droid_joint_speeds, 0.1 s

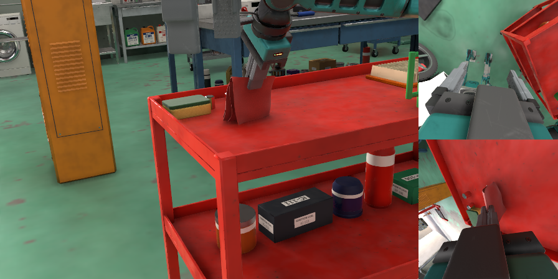R joints 56 72 -51 101 50 -86 158, 499 -488 905, 39 -39 -83, -60 58 -55, 5. L joints 114 0 -88 77 113 -97 79, 403 -74 1047, 0 0 -100, 0 -100 0, 94. Torso joints 122. Camera 215 338 1094, 40 -85 -33, -91 -40 -7

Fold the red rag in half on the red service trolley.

[-0.21, 0.13, -0.09, 0.44, -0.33, 0.08, 0.43, 0.95, 0.00, 0.00, 0.00, -0.01, 0.00, 0.00, -0.01, 0.00, 0.000]
